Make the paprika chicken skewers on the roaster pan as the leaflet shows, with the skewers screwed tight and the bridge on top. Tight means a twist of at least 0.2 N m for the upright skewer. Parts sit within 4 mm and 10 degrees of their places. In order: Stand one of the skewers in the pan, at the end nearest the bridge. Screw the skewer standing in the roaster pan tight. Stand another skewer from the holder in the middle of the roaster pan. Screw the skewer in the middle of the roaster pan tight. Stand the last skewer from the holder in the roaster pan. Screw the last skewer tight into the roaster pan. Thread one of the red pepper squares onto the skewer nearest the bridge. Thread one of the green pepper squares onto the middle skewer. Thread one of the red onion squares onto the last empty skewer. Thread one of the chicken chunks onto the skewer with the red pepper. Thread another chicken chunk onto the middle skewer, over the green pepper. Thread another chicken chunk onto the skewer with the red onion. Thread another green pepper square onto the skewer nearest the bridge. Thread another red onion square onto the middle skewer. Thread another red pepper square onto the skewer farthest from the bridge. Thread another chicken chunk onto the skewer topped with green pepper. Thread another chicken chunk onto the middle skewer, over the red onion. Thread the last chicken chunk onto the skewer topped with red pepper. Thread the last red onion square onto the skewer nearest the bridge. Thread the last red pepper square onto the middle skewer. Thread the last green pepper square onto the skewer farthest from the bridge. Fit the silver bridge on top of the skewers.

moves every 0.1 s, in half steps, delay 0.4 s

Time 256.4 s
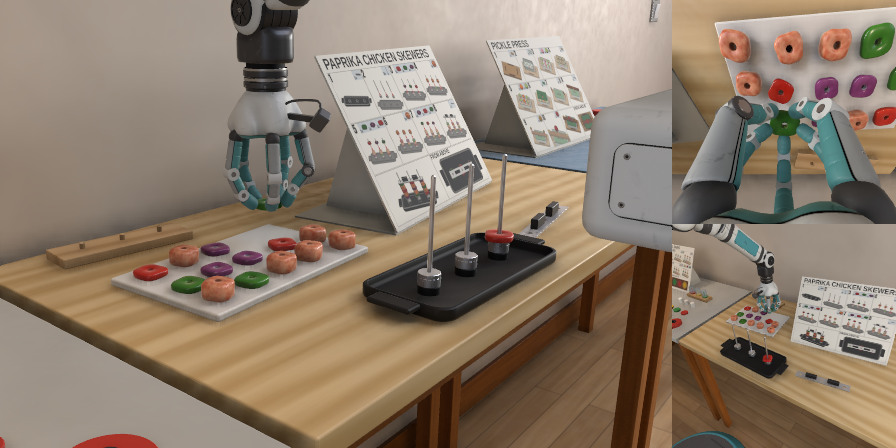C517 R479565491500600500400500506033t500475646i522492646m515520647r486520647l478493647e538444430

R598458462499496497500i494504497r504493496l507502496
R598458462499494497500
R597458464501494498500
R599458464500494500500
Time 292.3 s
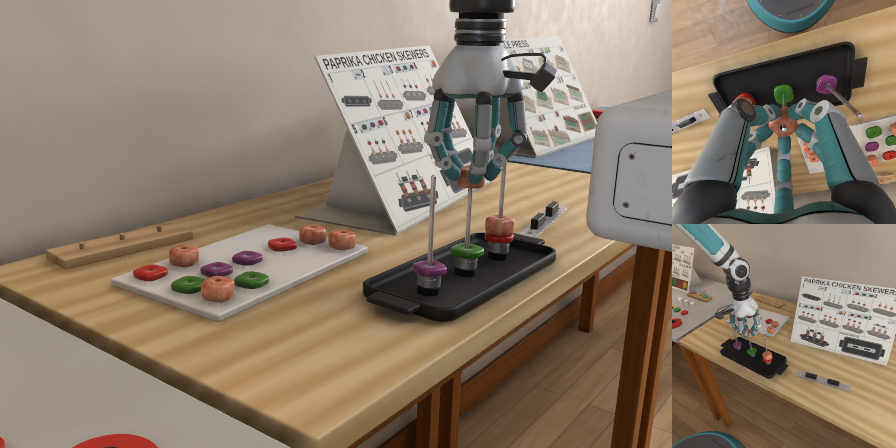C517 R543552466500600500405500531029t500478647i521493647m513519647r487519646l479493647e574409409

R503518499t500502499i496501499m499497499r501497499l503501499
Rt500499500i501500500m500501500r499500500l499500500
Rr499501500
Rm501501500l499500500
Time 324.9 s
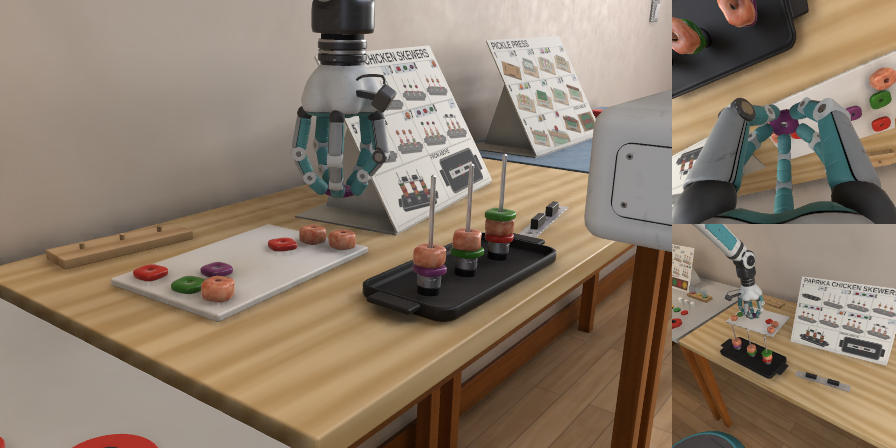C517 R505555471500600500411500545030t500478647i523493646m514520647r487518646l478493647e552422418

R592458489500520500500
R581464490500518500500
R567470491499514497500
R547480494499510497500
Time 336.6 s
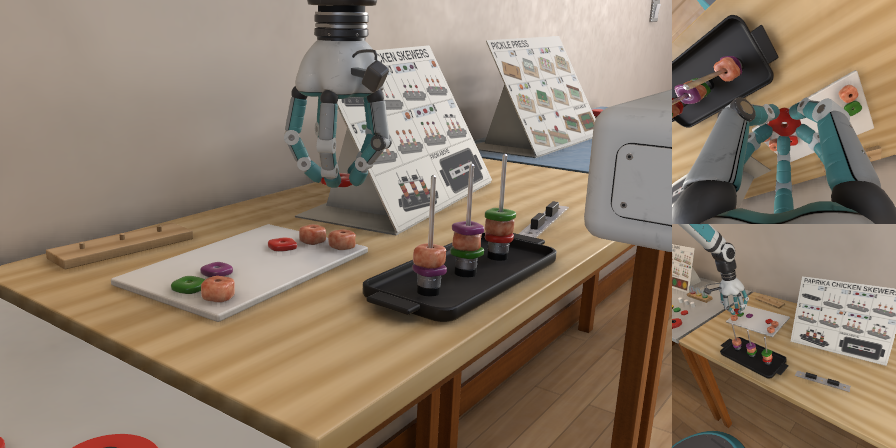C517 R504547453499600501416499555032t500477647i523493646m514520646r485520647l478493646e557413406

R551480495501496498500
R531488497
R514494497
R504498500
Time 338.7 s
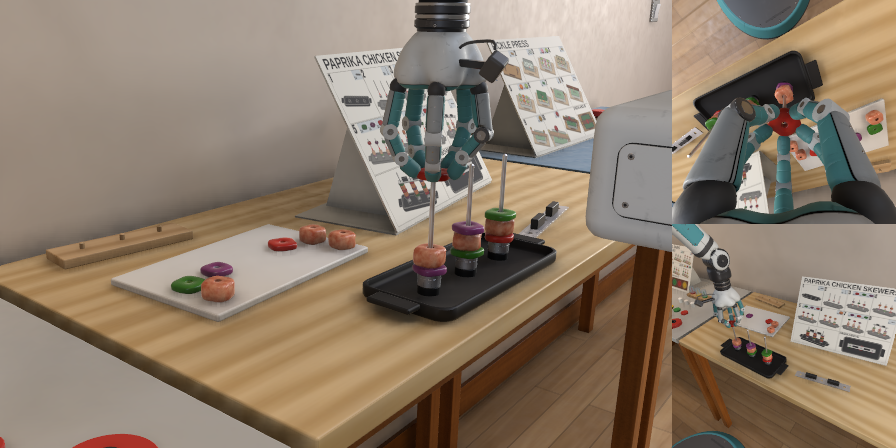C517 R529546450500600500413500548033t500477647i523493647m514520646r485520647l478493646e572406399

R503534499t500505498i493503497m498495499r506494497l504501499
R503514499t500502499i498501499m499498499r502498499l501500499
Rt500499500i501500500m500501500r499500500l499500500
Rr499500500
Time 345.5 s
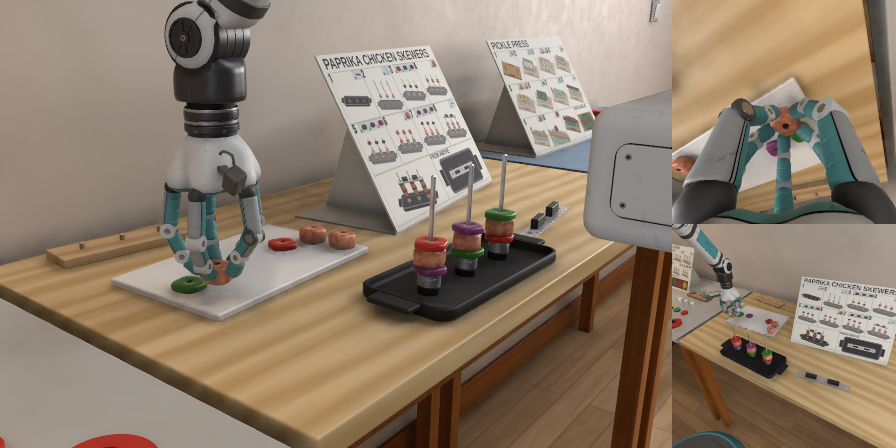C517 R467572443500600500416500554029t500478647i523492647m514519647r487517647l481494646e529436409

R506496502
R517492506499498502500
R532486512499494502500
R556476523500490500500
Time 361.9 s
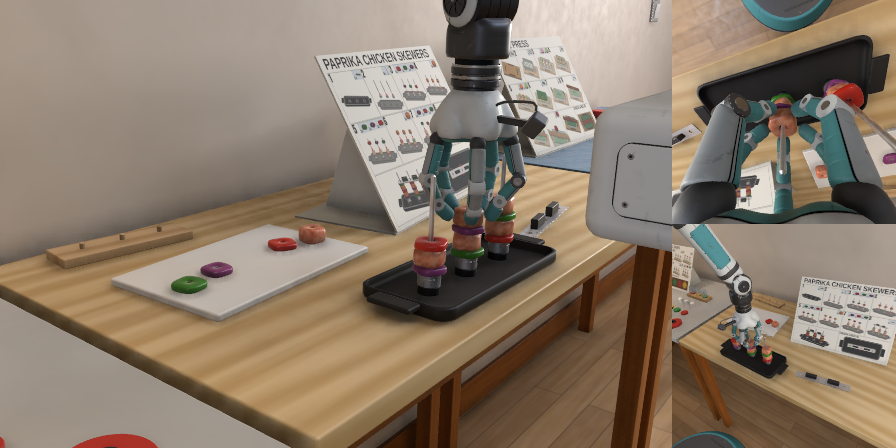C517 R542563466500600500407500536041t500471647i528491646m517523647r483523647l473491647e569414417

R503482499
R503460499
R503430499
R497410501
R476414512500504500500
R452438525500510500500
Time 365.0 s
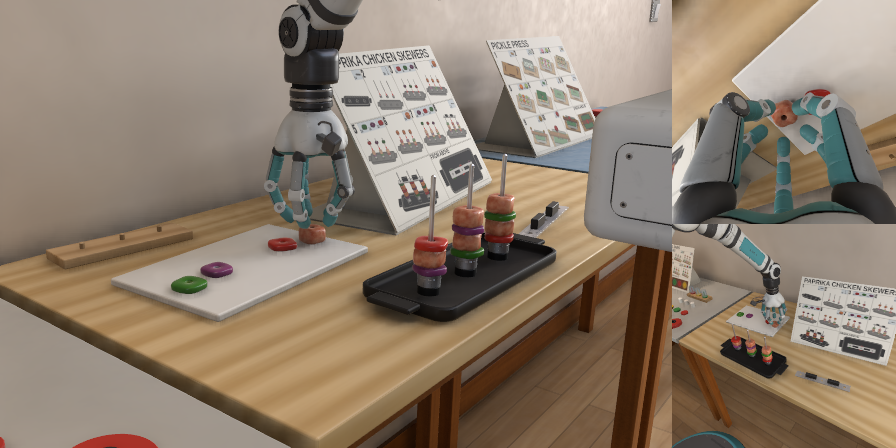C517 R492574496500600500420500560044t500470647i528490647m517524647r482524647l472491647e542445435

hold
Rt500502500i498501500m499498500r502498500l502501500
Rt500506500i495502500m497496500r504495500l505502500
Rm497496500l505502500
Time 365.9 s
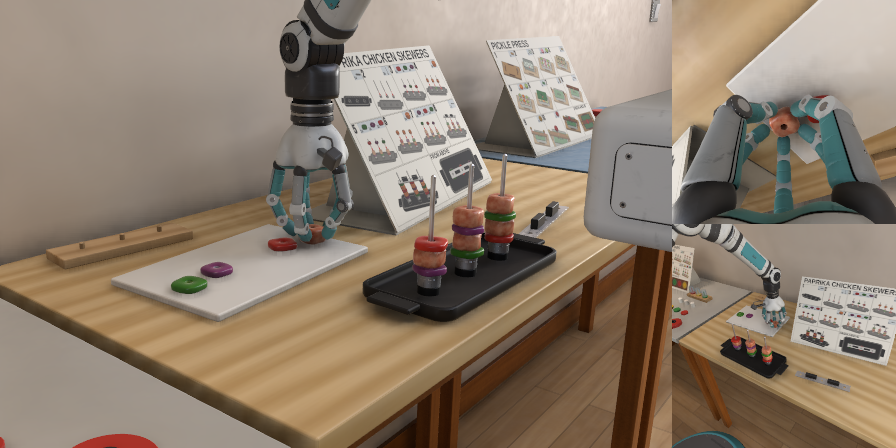C517 R492578496500600500420500560035t500475647i525492647m515521647r485520647l475492647e541448437

Rt500510496i489503494m492489494r507490493l511504494
Rt500511495i487504493m491488493r508488492l513505493
Rr508489493
R502496501
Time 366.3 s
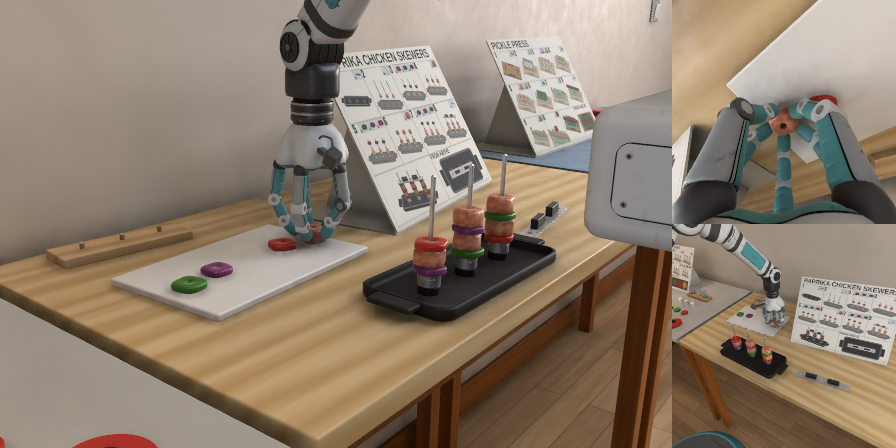C517 R492578496500600500420500560031t500476647i523493647m514520647r487518648l478493647e541448437

R500482500t500509496m493489494l512504494
R501468498
R503460499
R503462499
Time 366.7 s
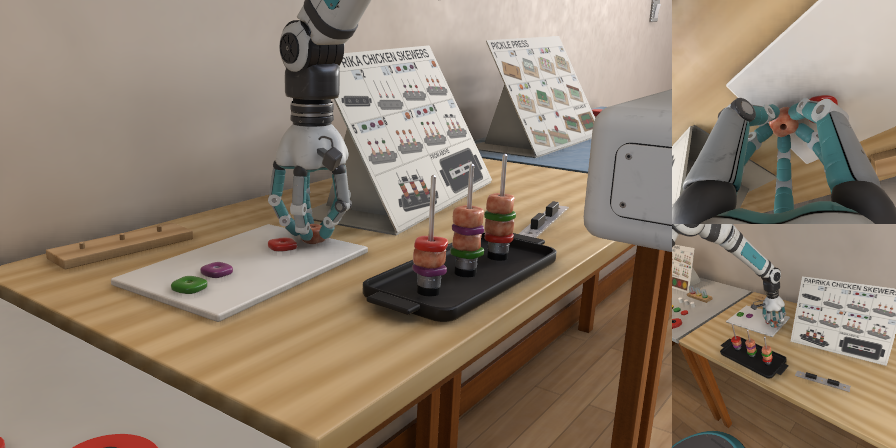C517 R492578496500600500420500560029t500478647i522493646m513519647r488517647l479493646e541448437

R503474499
hold
hold
hold
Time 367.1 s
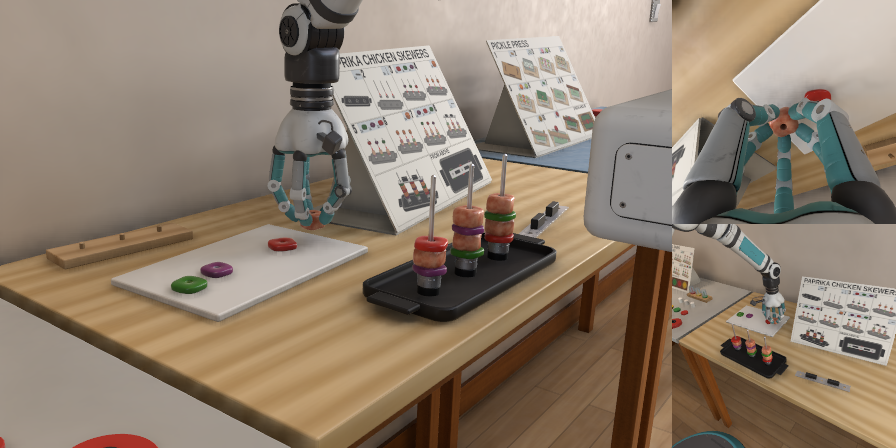C517 R492572496500600500420500560029t500478647i522493646m514519647r488517647l479493646e543445435

R510492491r506489494
R519482477500502500500
R532468459500506500500
R545456442500508500500
R554450435500510500500
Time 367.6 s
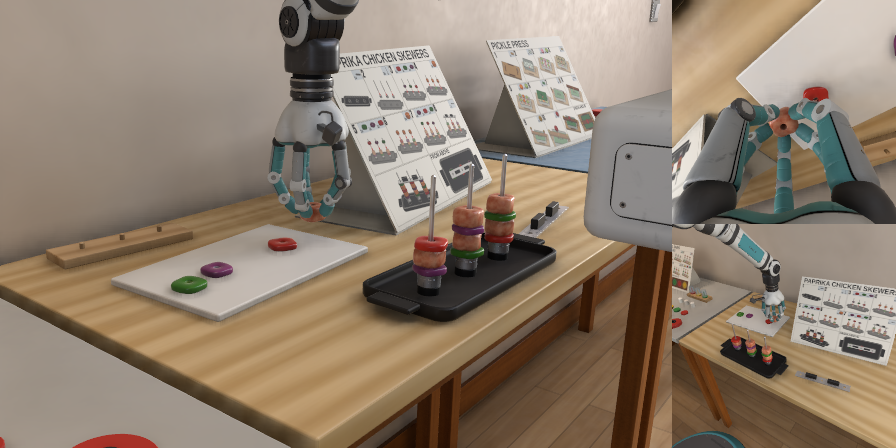C517 R492570496500600500420500560029t500478647i522493646m514519647r488517647l479493646e543443434

R557448432498510499500
R557448432498510499500
R556448431498510499500
R556448429498508499500
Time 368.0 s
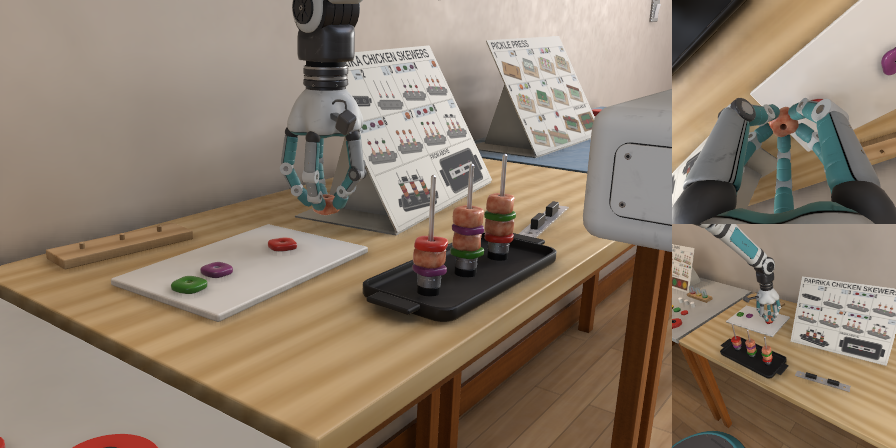C517 R498564488500600501422500563029t500477647i522493646m514519647r488517647l479493646e547433429

R556448429498508499500
R556450429498510499500
R555450433498510499500
R550456442498508499500
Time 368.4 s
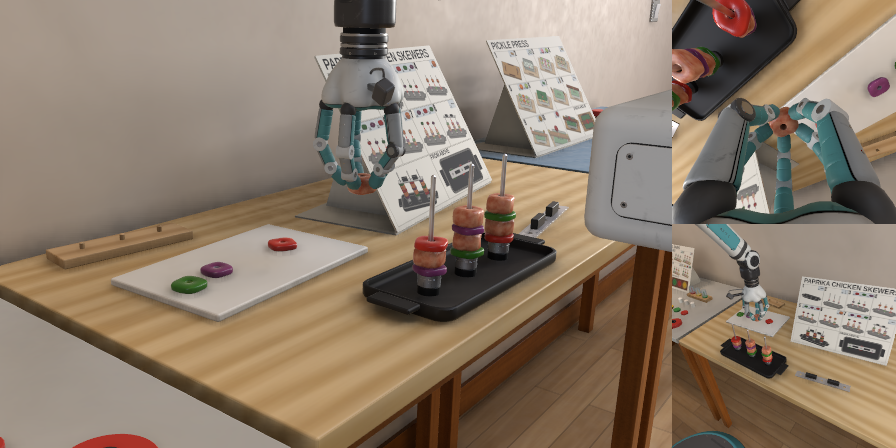C517 R512552472500600500428500569029t500477647i522493646m513519647r488517647l479493646e560416414

R541464453498506499500m494489494l511505494
R527476467501504498500
R516484480501504498500
R508492490498502499500
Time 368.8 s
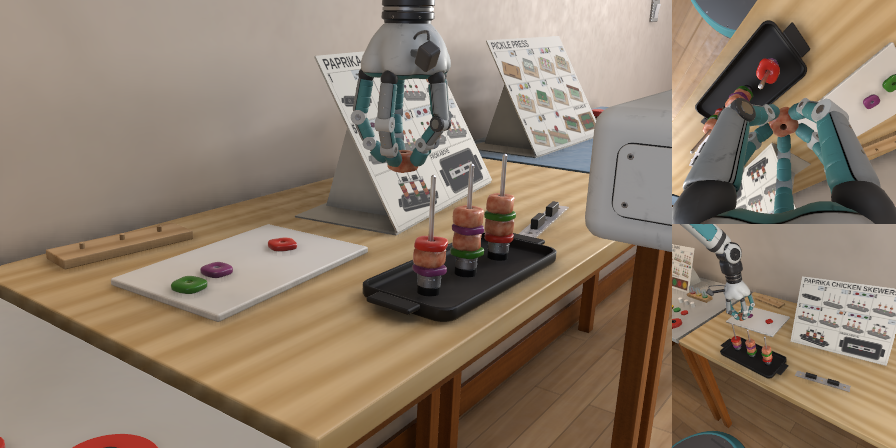C517 R522542459499600500432499573029t500477647i522493646m513519647r488517647l479493646e569408403

hold
Ri487503493r505488494
hold
hold
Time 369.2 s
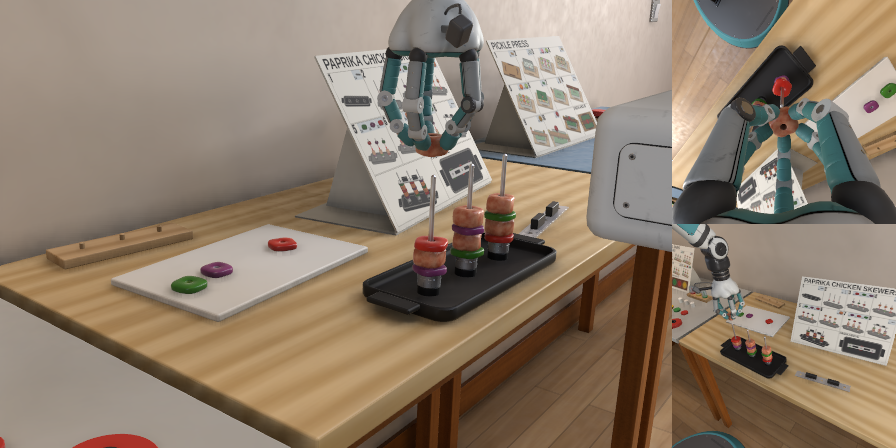C517 R528537451500600501435499576029t500477647i522493646m514519646r488517647l479493646e576404394

hold
hold
R504510501
R504522501
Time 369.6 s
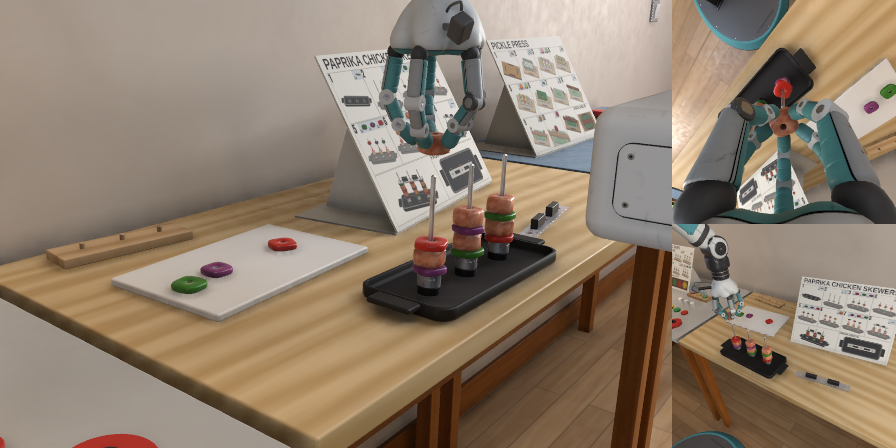C517 R528537450500600500435500576028t500477647i522493646m514518646r487517647l479493646e576404394

R504528500
R503526499
R503522499
R503524499
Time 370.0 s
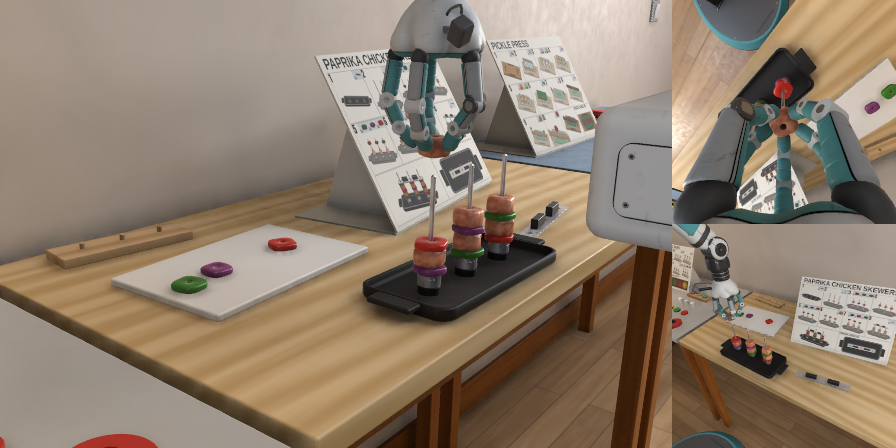C517 R528538451500600500435500576028t500477647i522493646m513518646r487517647l479493646e576404394

R502538501
R502554501
R502566501t500510495m495489495l512504494
R502568501
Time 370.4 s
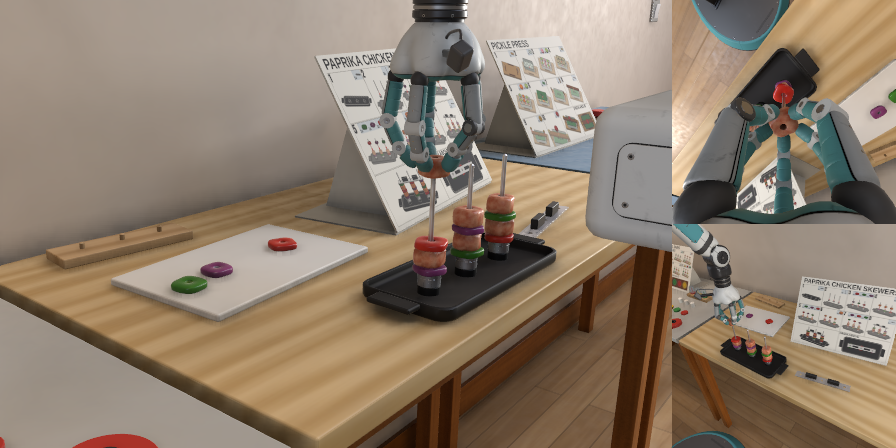C517 R529544450500600500435500576028t500477647i522493646m513518646r487517647l479493646e573406398

R502552501
R503530499t500507497i490503496m496492497r504491496l509503496
R503512499t500503499i497501499m499497499r501497499l503501499
Rt500499500i501500500m500501500r500501500l499500500
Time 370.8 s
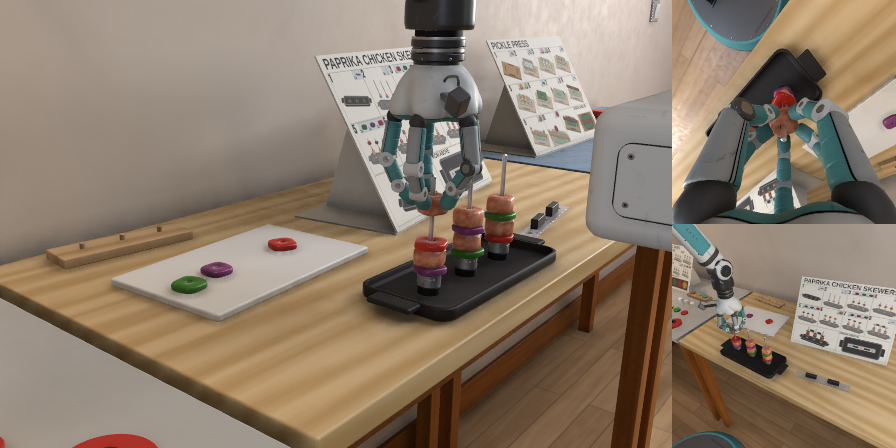C517 R529556451500600499435501576028t500477647i522493646m514518646r487517647l479493646e567409405

hold
Rm500500499r499500499
Rt500499499i500500499m501500499r499500499l499500499
Rt500497499i503499499m502502499r498502499l497499499
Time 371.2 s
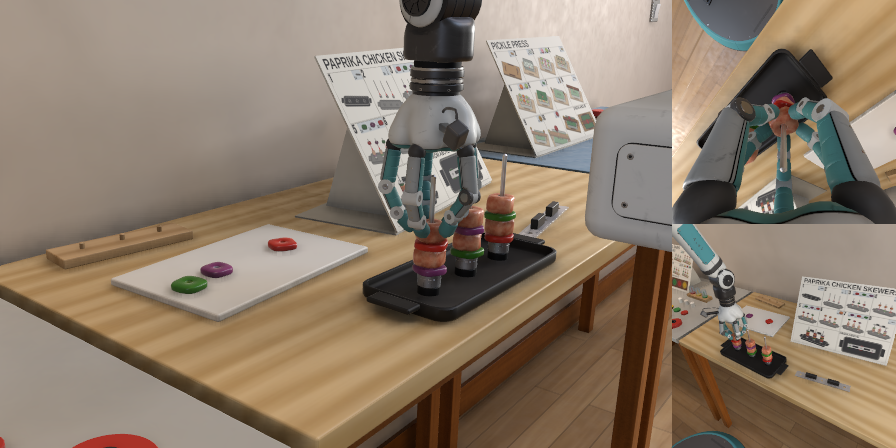C517 R529563451500600500435500576030t500477647i522492647m514519647r487518647l478493647e563413410

Rt500494500i506498500m504505500r495506500l494498500
Rt500495500r496505500
Rt500498500i503499500m501502500l497499500
Rl499500500
Ri499500500
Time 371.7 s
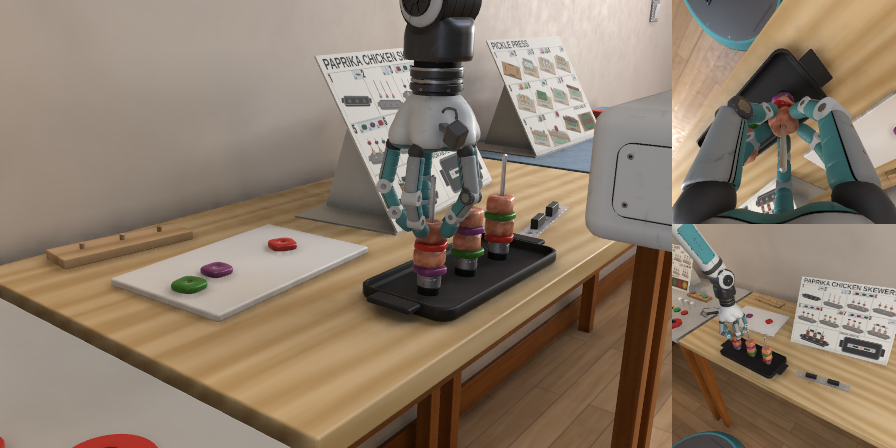C517 R528563451500600500435500576034t500474647i524492646m515521646r486519646l477492646e563413410

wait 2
R503484499
R503464499
R503436499
R498416499t500499500i501500500m501501500l499500500
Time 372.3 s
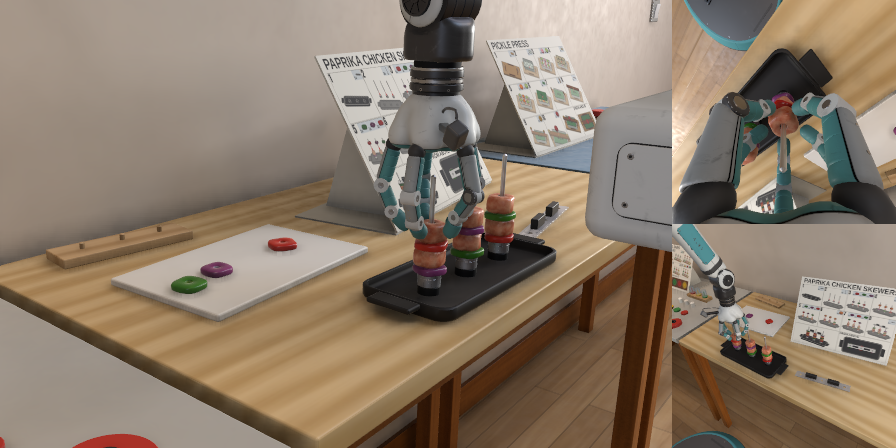C517 R528563451500600500435500576044t500470647i528491646m517524646r482524646l472491646e563413410

R480418503500496500500
R459440508500490500500
R432484515500484500500
R412520518500482500500
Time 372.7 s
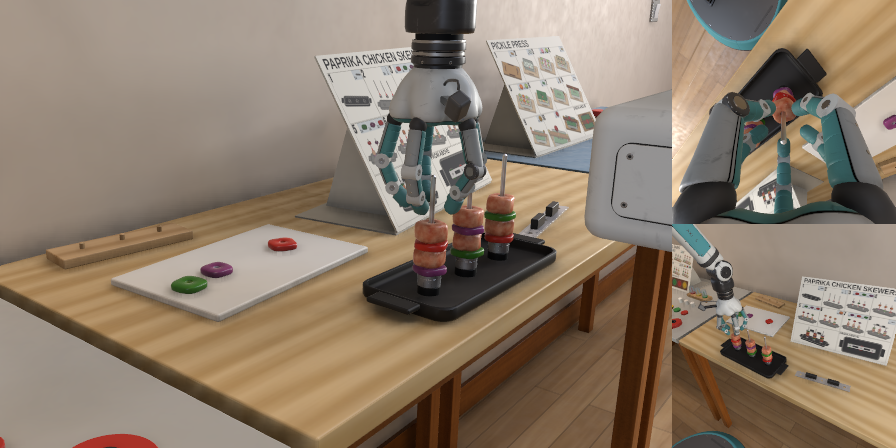C517 R528550450500600500435500576044t500470646i528491646m517524646r482524646l472491646e569408402

R406540518500480500500
R406542518500480500500
R408542517499482502500
R409542515499482502500
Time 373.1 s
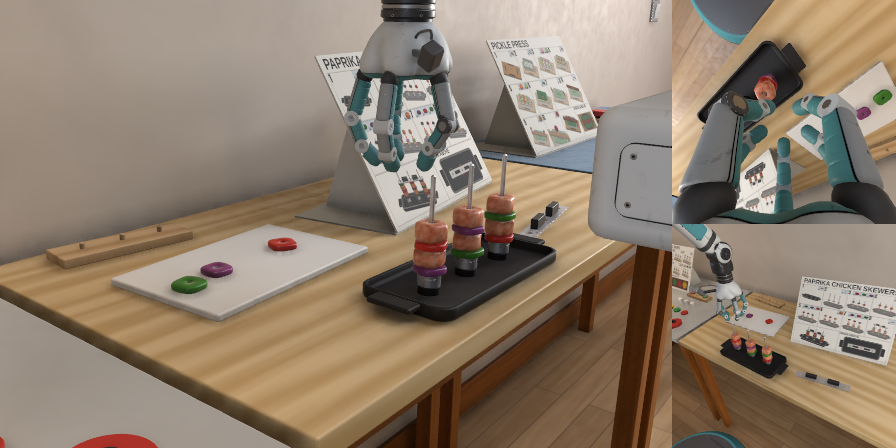C517 R515545453500600500427500569045t500469647i529491646m518525646r482524646l471491646e565409403

R409544515501478503500
R410544518501474503500
R409544520501470503500
R412542518499466502500
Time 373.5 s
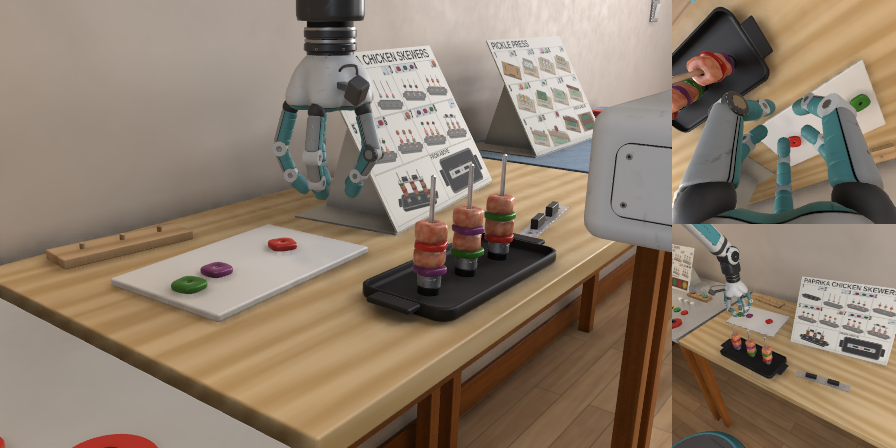C517 R497553456501600500419501559045t500469647i529491646m518525646r482524646l471491646e553417409

R423536516499468502500
R437530515501472503500
R455520511501480503500
R474510505502488501500
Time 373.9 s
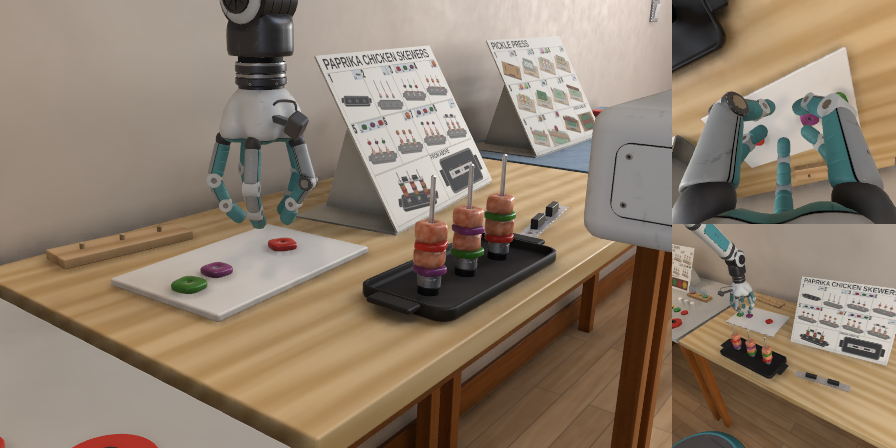C517 R476563460501600500409501542045t500469647i529491646m518525646r482524646l471491646e539430415

R490502503
hold
R502498501499500502500
hold
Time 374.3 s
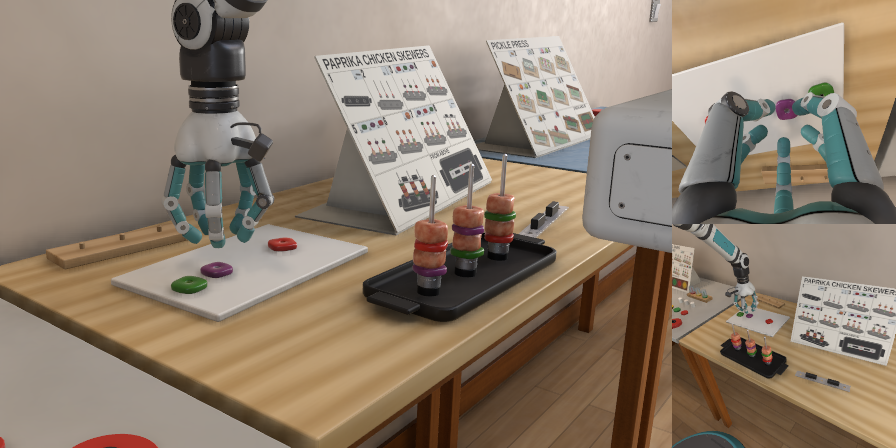C517 R464569463500600500403501524045t500469647i529491646m518525646r482524646l471491646e530442418

hold
hold
hold
hold
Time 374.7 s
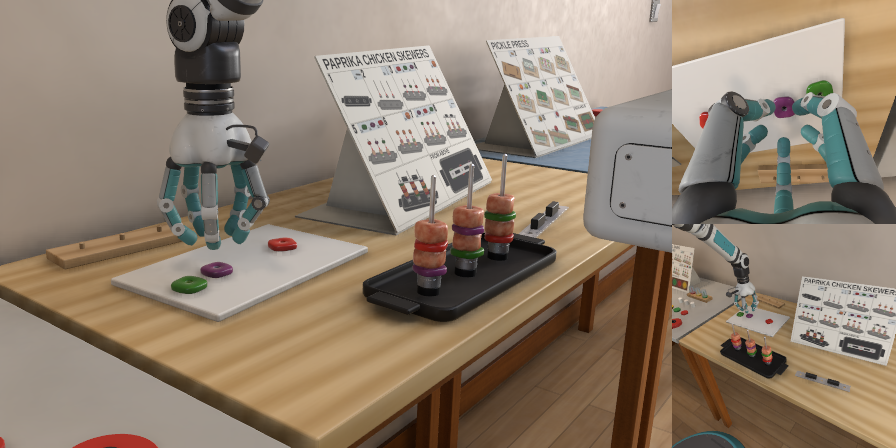C517 R463570463500600500403500523045t500469647i529491646m518525646r482524646l471491646e529443418

R504496501
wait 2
R504498501
hold
R502500501
R503508499
R503520499
R503536499
R502544501
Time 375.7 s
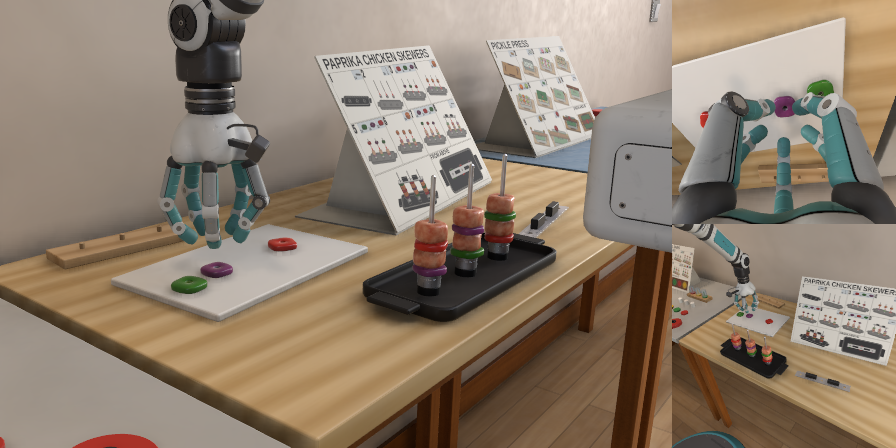C517 R463570463500600500403500523045t500469647i529491646m518525646r482524646l471491646e529443419

R504538500
R504524500
hold
R502500501
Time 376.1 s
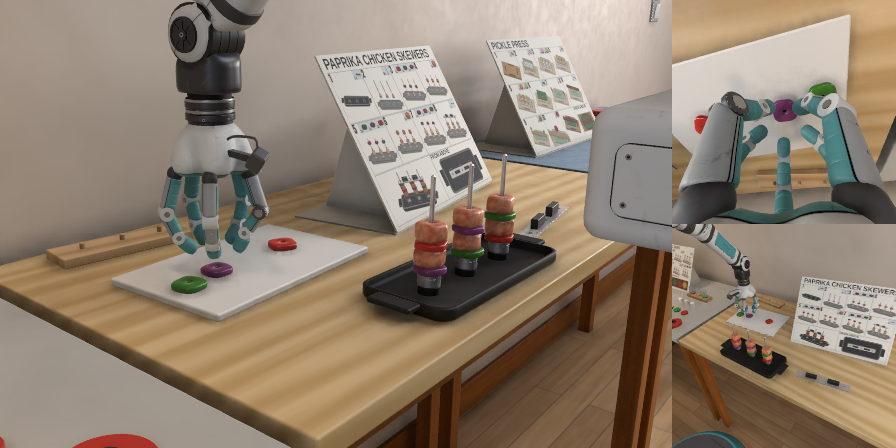C517 R463574463500600500403500523045t500469647i529491646m518525646r482524646l471491646e528446419

R502498501t500502500i499500500m499499500r501499500l501500500
Rt500505500i496501500m497496500r503496500l504501500
hold
Rt500505500i496502500m497496500r503496500l505501500
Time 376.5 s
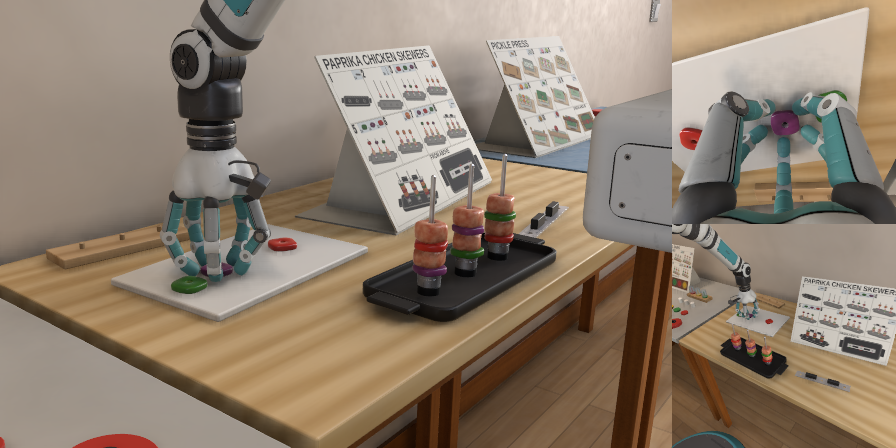C517 R463580463500600500403500523045t500469647i529491646m518525646r482524646l471491646e526449420

Rt500505500i496502500m497496500r503496500l505501500
Rt500505500i496502500m497496500r503496500l505501500
Rt500503500i501500500m497496500r501500500l505502500
Rt500502499i497501499m499498499r502497499l502501499
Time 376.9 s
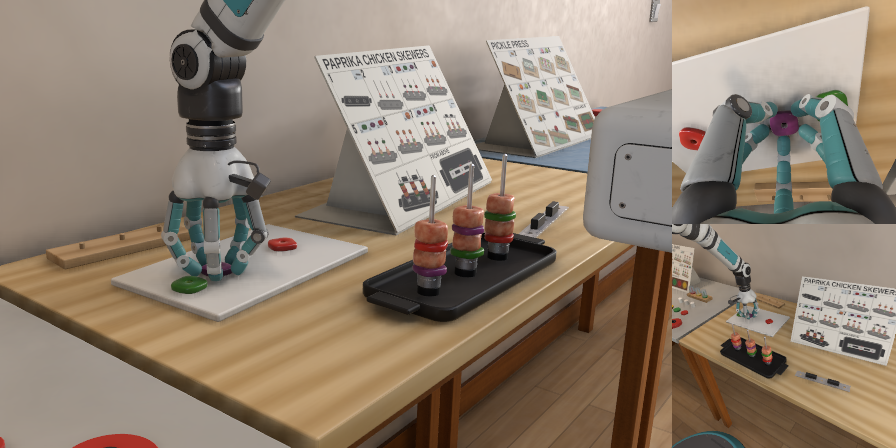C517 R463580463500600500403500523037t500474647i526491646m516522646r484521647l474492647e526449420

Rt500505497i492502496m496494496r505493496l507502496
Rt500506497i490503496m495494496r506492496l507502496
Ri492503496
hold
Ri493503497
hold
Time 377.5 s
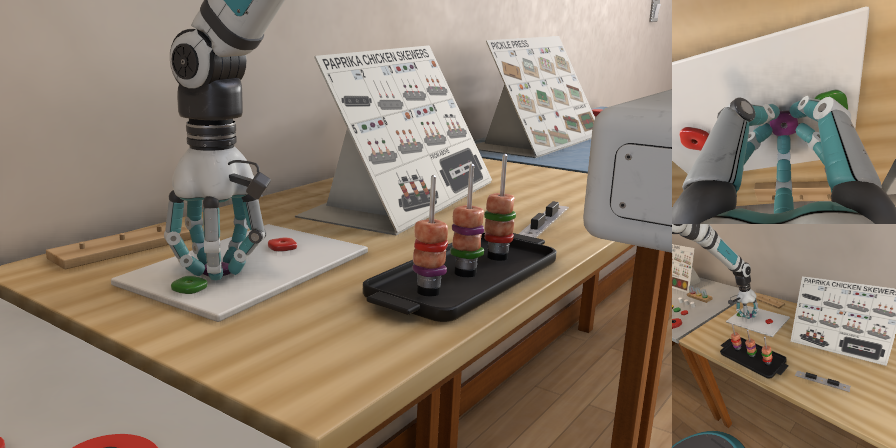C517 R463580463500600500403500523030t500478646i523492646m514519646r486519647l478493646e526449420

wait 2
R503492499
R503482499
R502468501
R504456501
R504456501
R502464501
R502480501
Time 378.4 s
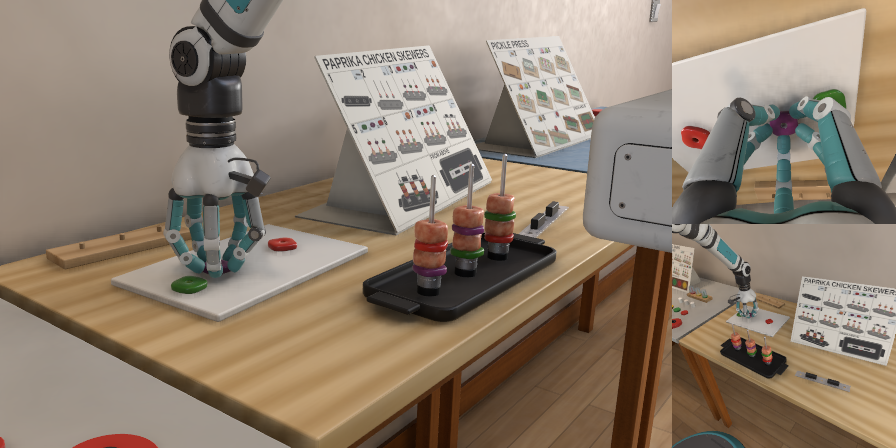C517 R463579463500600500403500523030t500478646i523492646m514519646r486519647l478493646e526448420

hold
hold
R518492503500502500500
R540484506500504500500
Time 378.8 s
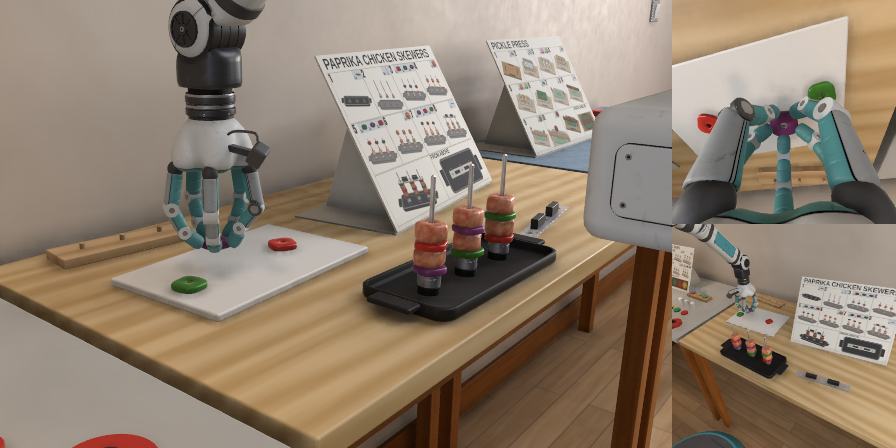C517 R463571463500600500403500523030t500478646i523492646m514519646r486519647l478493646e529443419

R568474513500506500500
R591468519500510500500
R603464521500512500500
R607462521500512500500
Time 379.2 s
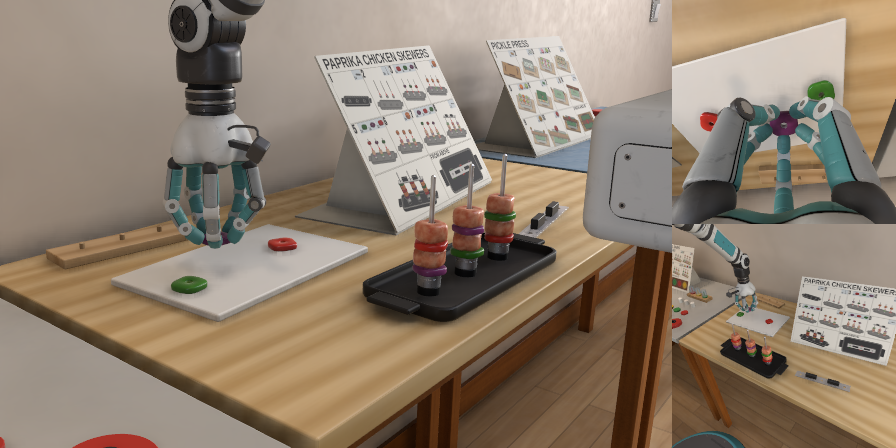C517 R464570463500600500403500524030t500478646i523492646m514519646r486519647l478493646e529442419

R607462521500510500500
R607464521500510500500
R607464521499512497500
R607462521499512497500
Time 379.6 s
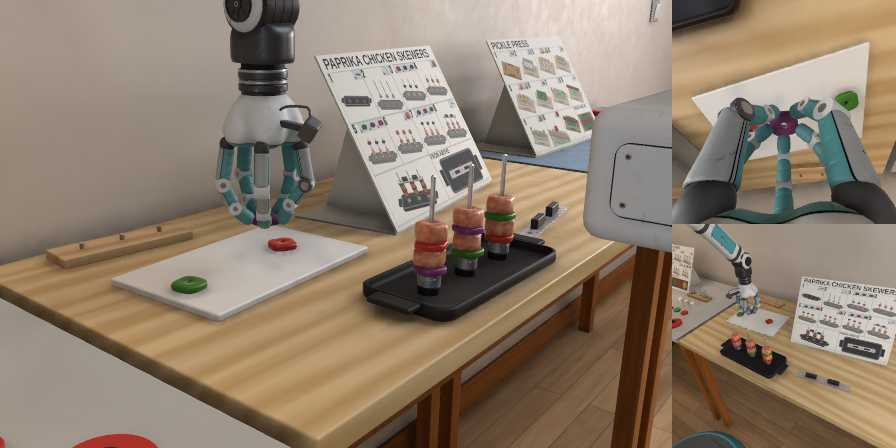C517 R481563467500600500405500530030t500478646i523492646m514519646r486519647l478493646e540432419

R606462520501510498500
R606464520501510498500
R606464520501512498500
R607464521498512499500
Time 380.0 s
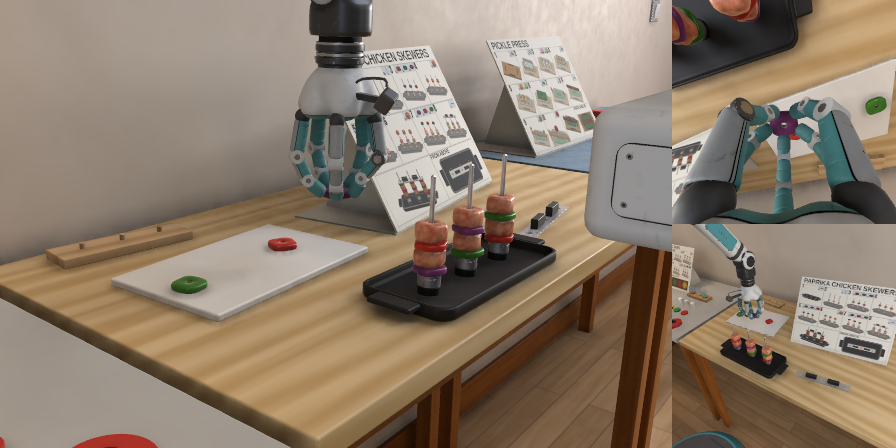C517 R504556472499600500407499538030t500478646i523492646m514519646r486519647l478493646e553421418

R607462521498512499500
R604464520501510498500
R594468516501510498500
R580472515501508498500
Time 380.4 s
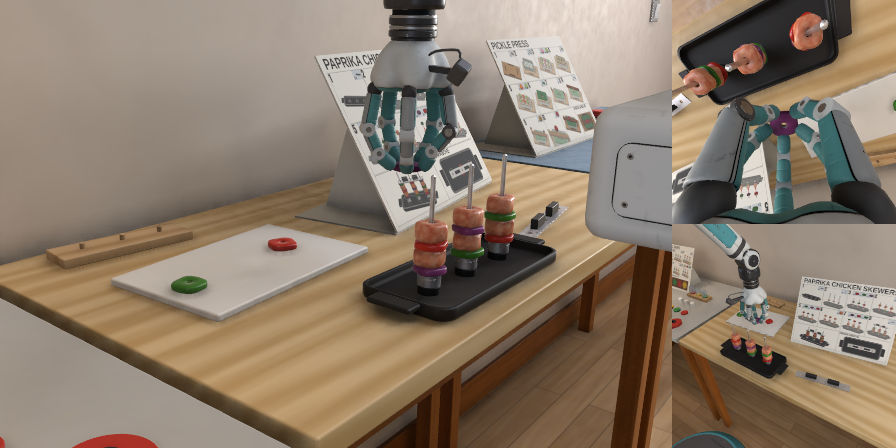C517 R527548476500600500411499545030t500478646i523492646m514519646r486519647l478493646e566414415

R556480510501506498500
R534486506
R516494502
hold
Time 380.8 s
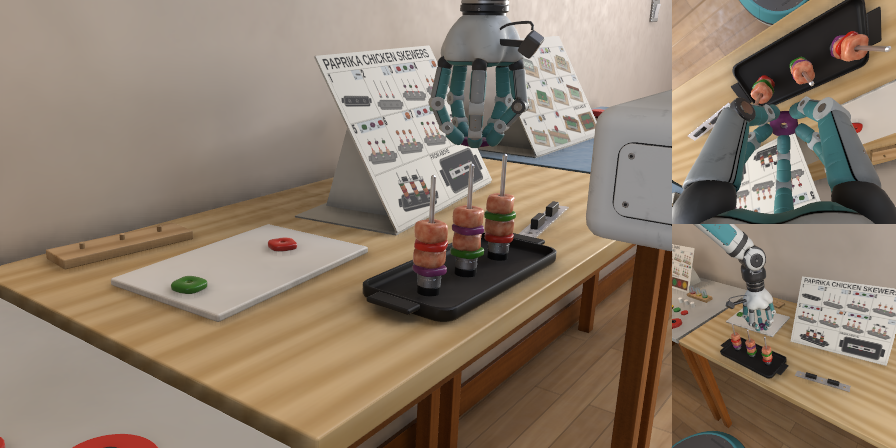C517 R548541480499600500415499552030t500478646i523492646m514519646r486519647l478493646e577409411

Ri494503498r506492496
R500498500500502500500
hold
hold
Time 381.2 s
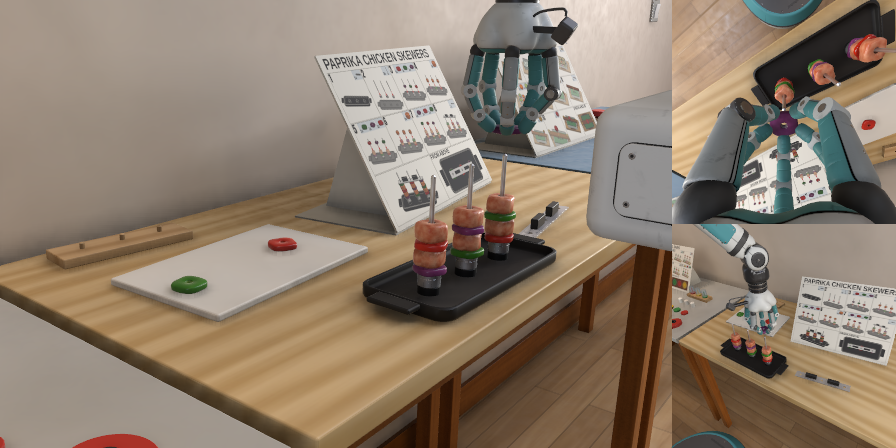C517 R557538482500600500416500555030t500478646i523492646m514519646r486519647l478493646e581408409

hold
hold
hold
R501500498
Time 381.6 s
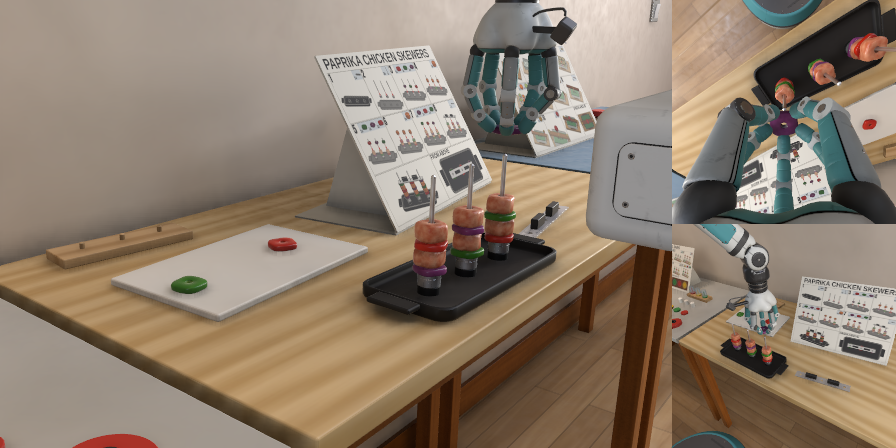C517 R557538482500600500417500555030t500478646i524493647m514519646r486519647l478493646e581408409

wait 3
R501512496
R501526496
R501530496
R503526499
R503524499i493502497r506493495
R503528499
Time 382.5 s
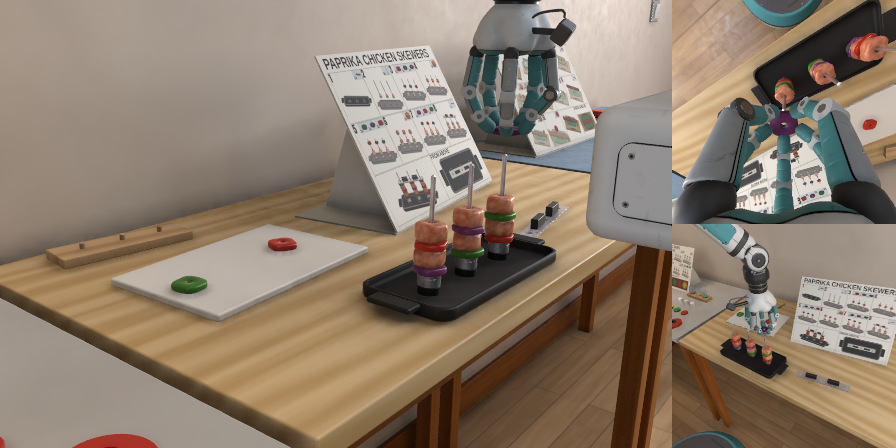C517 R557539482500600500417500555030t500478646i524493647m514519646r486519647l478493646e580408410

R501546498
R501560498
R501552498
R503536499t500503499i495502498m497496498r504494498l505502498
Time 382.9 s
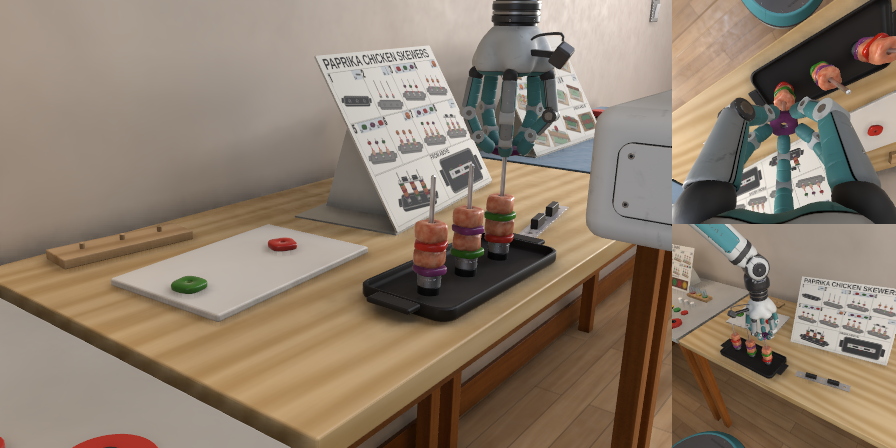C517 R557545482500600500417500555030t500478646i524493647m514519646r486519647l478493646e579410414

R503516499t500501499i498501499m499499499r501498499l502501499
Rt500499500i501500500m500501500r500501500l499500500
R501498498
Rt500499500i501500500m501501500r500501500l499500500
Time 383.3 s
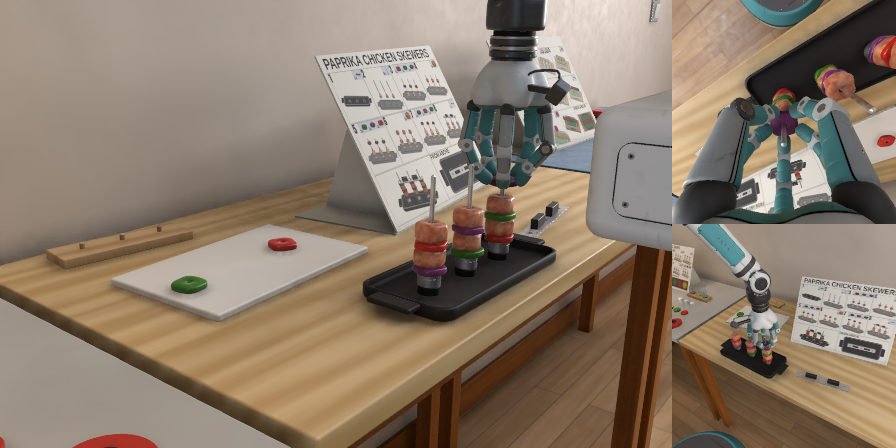C517 R557556482500600500417500555030t500478646i523492647m514519646r486519646l478493646e577414421

Rt500499500i501500500
Rt500497500i503499500m502503500r498502500l497499500
Rt500494500i505498500m503504500r497504500l495498500
Ri504499500
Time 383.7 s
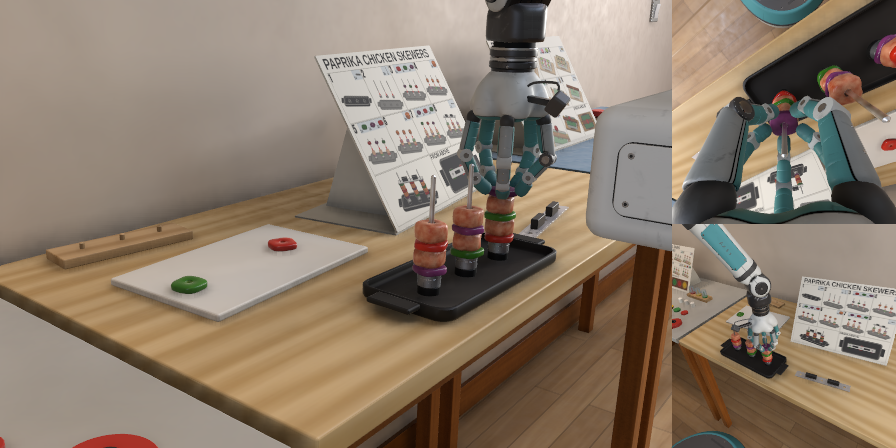C517 R557559482500600500417500555033t500476647i525492647m515520647r485520647l477492647e576415422

Rm502503500
hold
Rl499500500
hold
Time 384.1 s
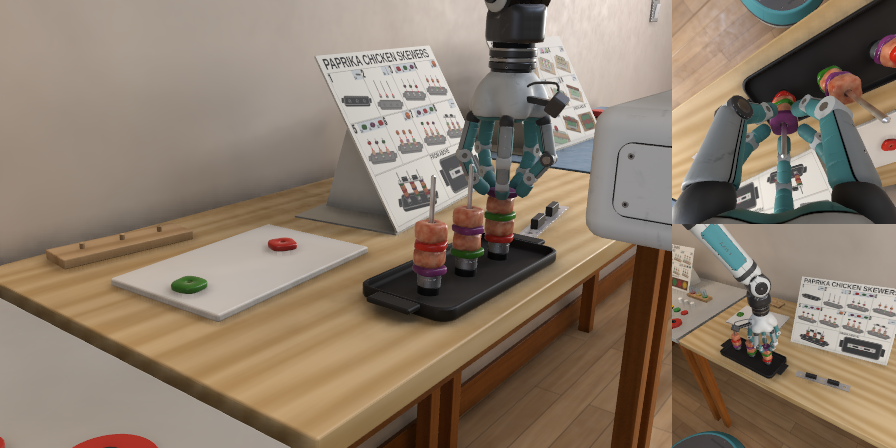C517 R557559482500600500417500555038t500473647i527491647m516522646r484522647l475492647e576415422

hold
R503482499
R501462498
R501432498
R494416498t500499500m500501500r499501500l499500500
R461440502500502500500
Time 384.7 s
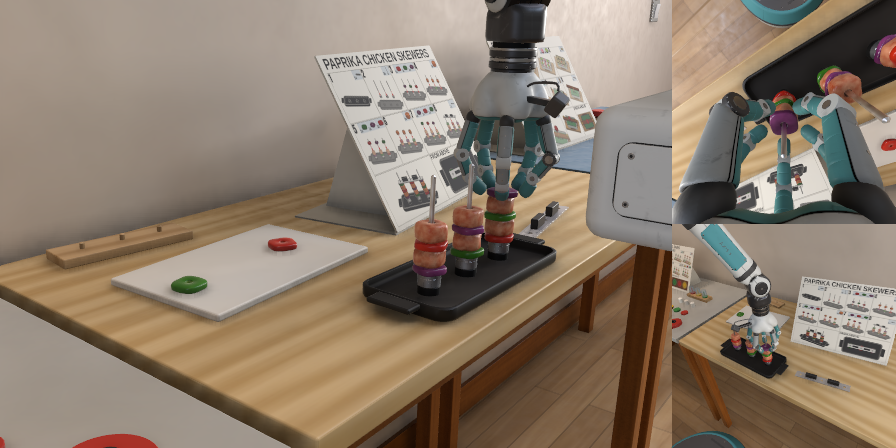C517 R557559482500600500417500555045t500470647i529491647m518525646r482524647l471491647e576415422

R423482506498506499500t500499500
R403518509498508499500
R400534510500506500500
R400538510499504502500
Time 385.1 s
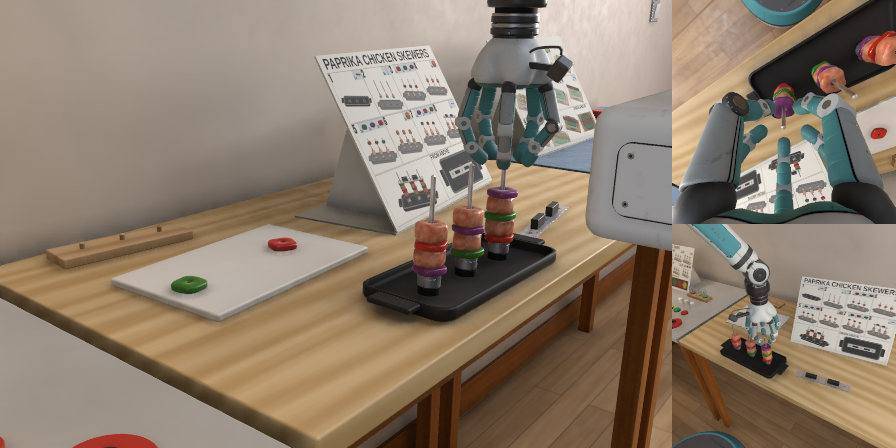C517 R555544482500600501417499556045t500470647i529491647m518525646r482525647l471491647e578410413

R401538508501504503500
R401540508
R401540508
R401540508499498502500
